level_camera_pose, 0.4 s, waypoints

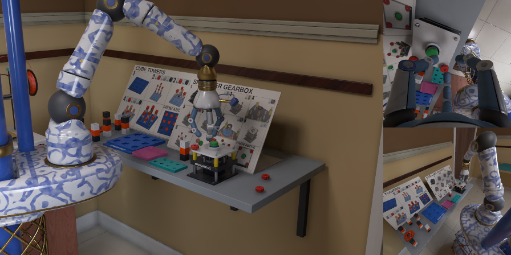R 53 429 1376, 1 100 0, -80 1 -60, 39, tips 0 -28 146, 24 14 146, -24 14 146. Base. Camera 583, 0 28 96, 100 0 0
R513607594501600500420501440039t500500500i500500500m500500500 B500500500

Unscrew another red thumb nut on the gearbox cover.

R504616601500600500400500492036t500501500i498499500m502499500
